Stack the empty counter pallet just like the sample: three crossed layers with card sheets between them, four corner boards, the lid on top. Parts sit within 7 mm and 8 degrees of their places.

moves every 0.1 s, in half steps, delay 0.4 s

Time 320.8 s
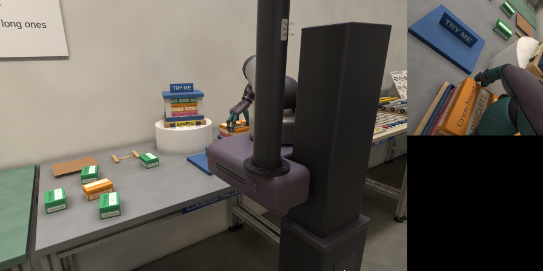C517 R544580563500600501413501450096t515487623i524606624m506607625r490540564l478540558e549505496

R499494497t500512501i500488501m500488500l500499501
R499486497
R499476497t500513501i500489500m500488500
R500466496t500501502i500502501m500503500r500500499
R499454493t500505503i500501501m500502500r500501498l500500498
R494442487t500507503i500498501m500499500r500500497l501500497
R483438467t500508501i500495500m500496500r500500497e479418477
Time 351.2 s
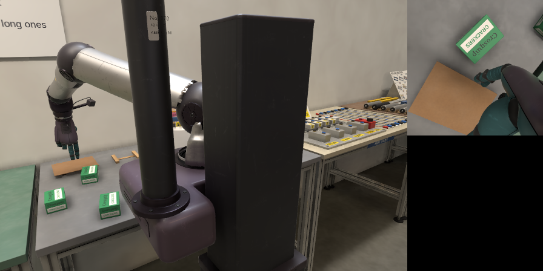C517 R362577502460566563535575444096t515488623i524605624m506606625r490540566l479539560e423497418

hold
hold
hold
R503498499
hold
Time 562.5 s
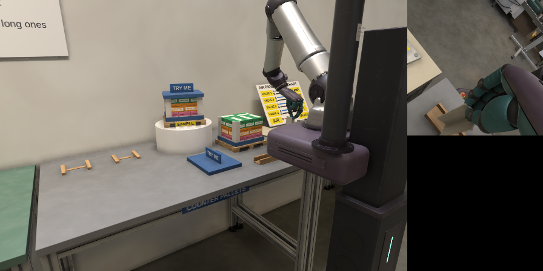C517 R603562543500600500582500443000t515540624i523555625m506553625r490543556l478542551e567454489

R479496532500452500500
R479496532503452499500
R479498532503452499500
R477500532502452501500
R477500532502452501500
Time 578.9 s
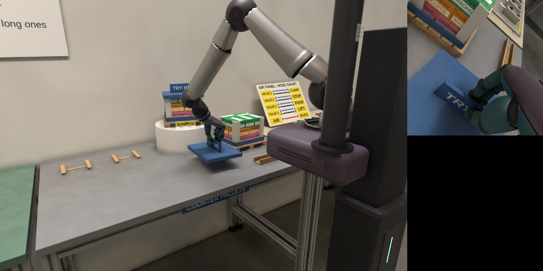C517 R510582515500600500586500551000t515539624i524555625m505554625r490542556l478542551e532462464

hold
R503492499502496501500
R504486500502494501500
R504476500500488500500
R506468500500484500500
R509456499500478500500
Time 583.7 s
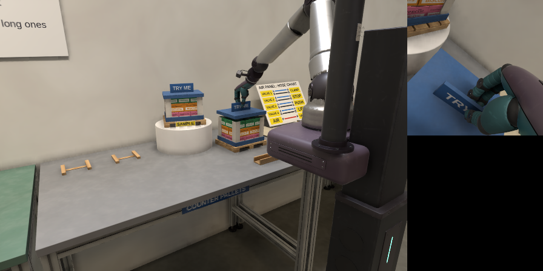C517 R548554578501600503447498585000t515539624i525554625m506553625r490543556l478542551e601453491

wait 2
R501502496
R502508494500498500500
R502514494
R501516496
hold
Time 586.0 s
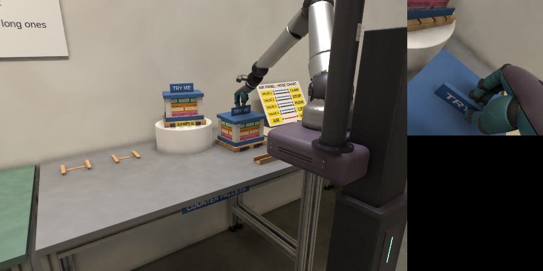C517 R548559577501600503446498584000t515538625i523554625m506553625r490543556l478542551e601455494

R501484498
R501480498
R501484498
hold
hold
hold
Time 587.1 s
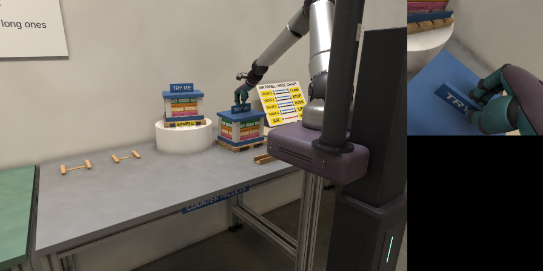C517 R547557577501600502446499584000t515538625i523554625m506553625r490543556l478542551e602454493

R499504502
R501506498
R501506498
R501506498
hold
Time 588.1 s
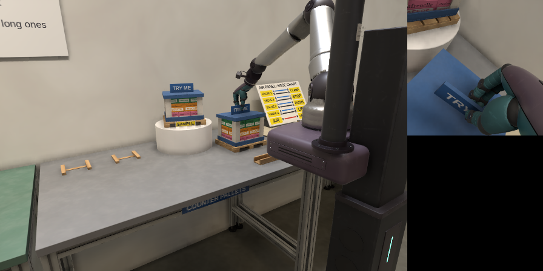C517 R547558579503600494443506582000t514538625i523554625m506553625r490543556l478542551e604458497

R501500492500504500500
hold
R501498496502500501500
R501500496504500501500
R501502496506500502500
R502502494506500502500
R502502494506500502500
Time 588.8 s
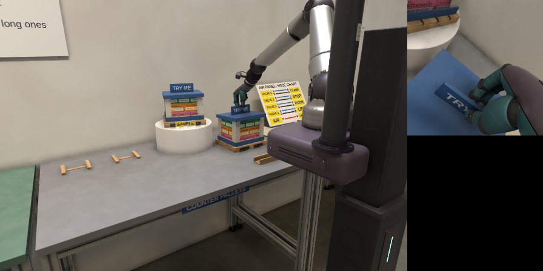C517 R547558578503600494444507583000t514538625i523554625m506553625r490543556l478542551e603457496

R504502495505500504500
hold
hold
hold
hold
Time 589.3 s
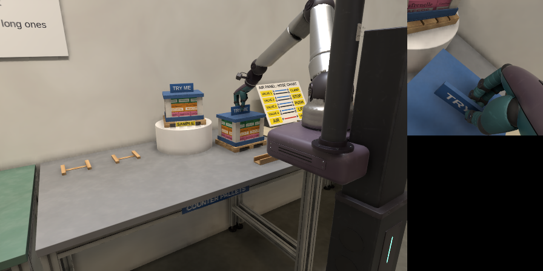C517 R547559578502600497444503583000t514538625i523554625m506553625r490543556l478542551e604457496

R501504498
R501506498
R501508498
R501508498
R501506498
R502506501
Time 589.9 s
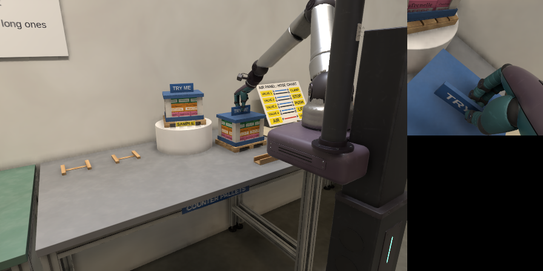C517 R547559578500600498444501583000t514538625i523554625m506553625r490543556l478542551e604457496

R502504501
R502504501
hold
Rt499524490i498489496
hold
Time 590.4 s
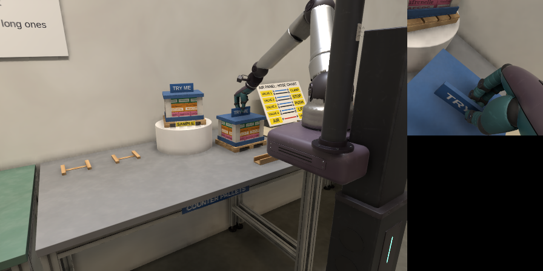C517 R547561578500600498444502583000t514538625i523554625m506553625r490543556l478542551e604458497

hold
Rt499513496i500494498m500492496
R501504496t501500500i500500499m500499500
Rt500498500i500502500m500502500
Rt500497500i500504500m500504500
R501502496t500491499i500511500m500511500r500499502l500499501
Rt500482499i500519500m500520500r500499504l501498505
Rt501485499i500515500l500499503
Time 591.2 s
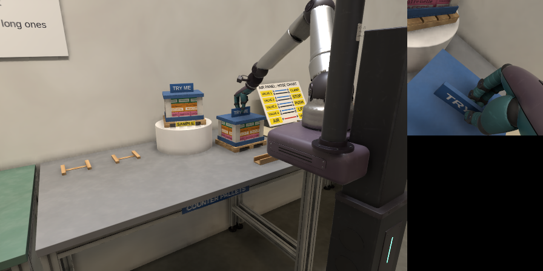C517 R547561578500600499444501583004t514536625i523555625m506554625r490543556l478542551e604458497

Rt501492500m500509500r500499506l501498505
Ri501502500
Rr500499505l501499504
Rr500500502l500500502
Rr500500502
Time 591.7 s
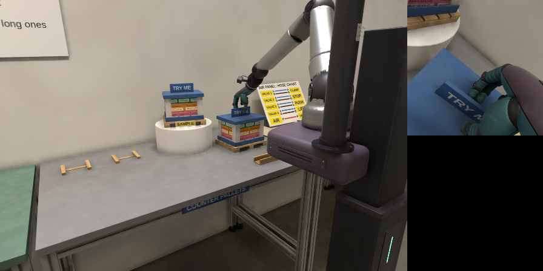C517 R547562578500600498444501583040t515519624i523574625m506574625r490541562l479540556e604458497

Rl500500501
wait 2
R501492498
R501486498
R501478498
R499472497
R499464497
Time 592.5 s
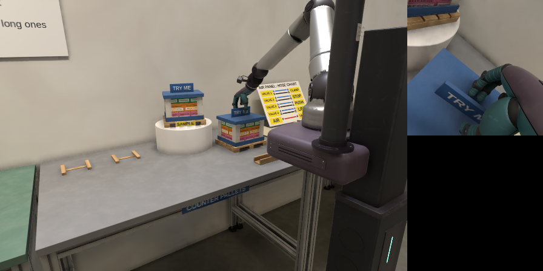C517 R547562578500600498444502583040t515519624i524574625m506574625r490540566l479539560e604458497

R499456497
R503444497
R507432494
R521428480
R538430464
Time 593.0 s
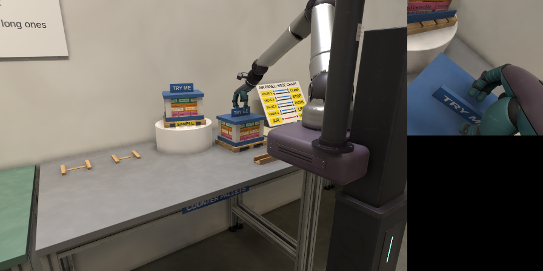C517 R547556578500600498444502583040t515519624i524574625m506574625r490540566l479539560e604456494

R556444445500502500500
R570458433
R576470429500504500500
R576476429500504500500
R576478429500504500500
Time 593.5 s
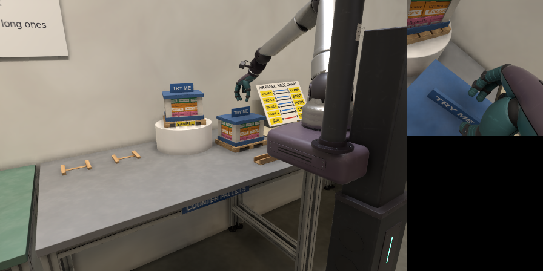C517 R552543573500600499444501583040t515519624i524574625m506574625r490540566l479539560e609449485

R576478429500504500500
R574478428
R570480431500504500500
R561482438
R554486446e518490432
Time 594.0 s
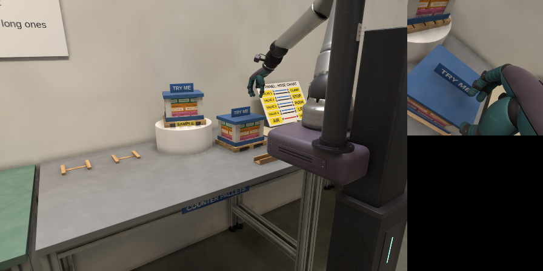C517 R567538559500600500446500584040t515519624i524574625m506574625r490540566l479539560e616442468

R545488458500502500500
R537492465
R531492471500502500500
R525492475
R521492480
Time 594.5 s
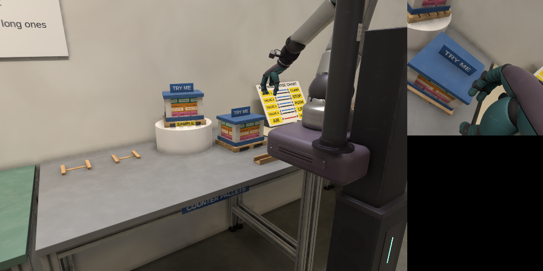C517 R579534547500600500448500585040t515519624i524574625m506574625r490540566l479539560e619439452

R517494483
hold
hold
hold
R501500498
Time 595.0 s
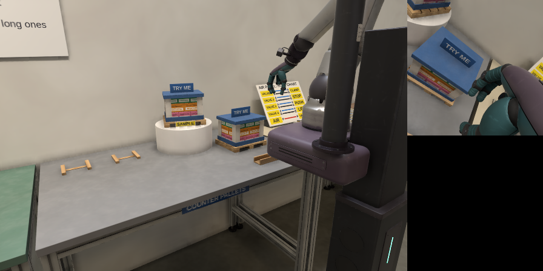C517 R584533543500600500449500586040t515519624i524574625m506574625r490540566l479539560e620438446

hold
hold
hold
hold
hold
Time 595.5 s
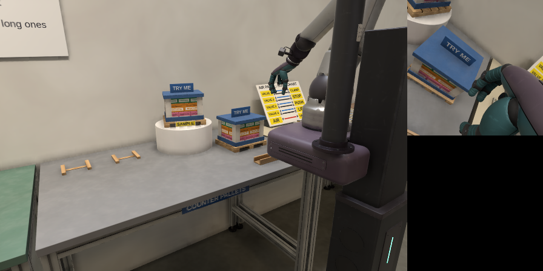C517 R585533542500600500449500586040t515519624i524574625m506574625r490540566l479539560e620438445

hold
hold
hold
hold
hold
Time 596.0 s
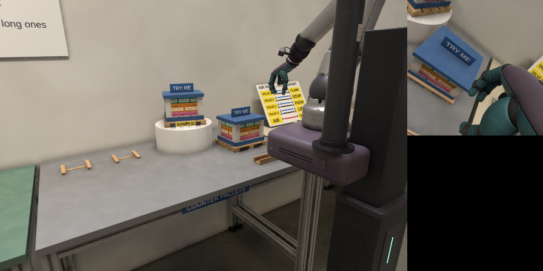C517 R585533542500600500449500586040t515519624i524574625m506574625r490540566l479539560e620438445

done
